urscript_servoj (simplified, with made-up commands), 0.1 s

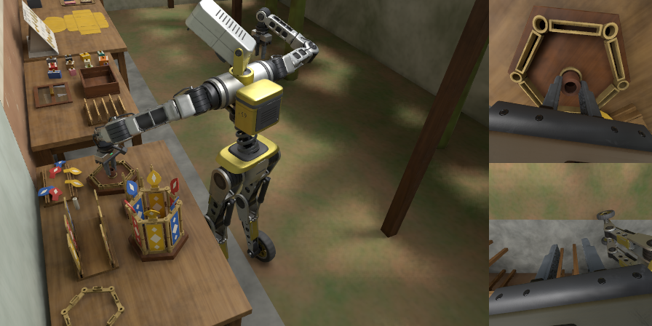R joints 55 83 -29 107 94 -116 -62, 345 -436 396, 0 0 -100, -100 9 0, 39. L joints 57 70 -90 81 83 -58 33, 392 462 59, 0 0 -100, -35 94 0, 29. Torso joints 476. Base. Camera -962 998 1233, 53 -56 -63, -69 -72 5
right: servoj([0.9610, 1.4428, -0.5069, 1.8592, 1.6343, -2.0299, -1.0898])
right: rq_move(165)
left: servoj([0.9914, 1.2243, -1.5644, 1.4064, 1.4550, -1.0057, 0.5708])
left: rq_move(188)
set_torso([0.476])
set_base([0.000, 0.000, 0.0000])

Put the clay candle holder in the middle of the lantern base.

left: servoj([0.9887, 1.2247, -1.5654, 1.4089, 1.4528, -1.0019, 0.5742])
left: rq_move(253)
